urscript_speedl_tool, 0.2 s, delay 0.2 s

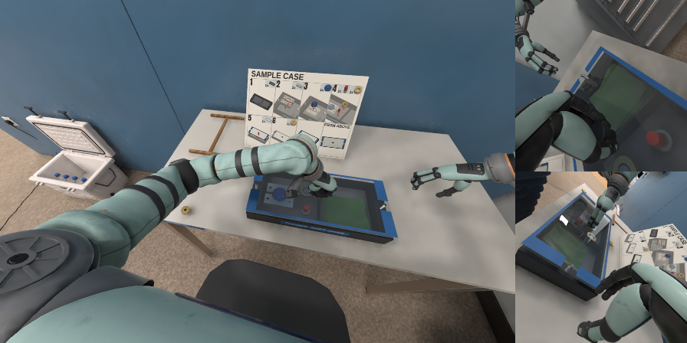R 458 420 239, -1 100 1, -87 -1 49, 43, tips 13 12 105, 18 67 105, 3 67 105. L 174 467 258, 0 99 14, -99 -2 15, 15, tips 13 -25 104, 17 -52 105, 4 -53 105. Base. Head 14 49. Camera 1400, -2 80 59, 100 2 0

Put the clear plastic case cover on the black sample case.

speedl(in_tool([0.000, 0.000, 0.000, 0.00, 0.00, 0.00]), a=5) # right
rq_move(118) # right
set_thumb([0.000, 0.000, 0.000]) # right
set_index([0.000, 0.000, 0.000]) # right
set_middle([0.000, 0.000, 0.000]) # right
speedl(in_tool([0.002, -0.001, 0.017, 0.00, 0.00, 0.00]), a=5) # left
rq_move(254) # left
set_thumb([0.000, 0.000, 0.000]) # left
set_index([0.000, 0.000, 0.000]) # left
set_middle([0.000, 0.000, 0.000]) # left
set_base([0.000, 0.000, 0.00])
set_head([0.00, 0.00])
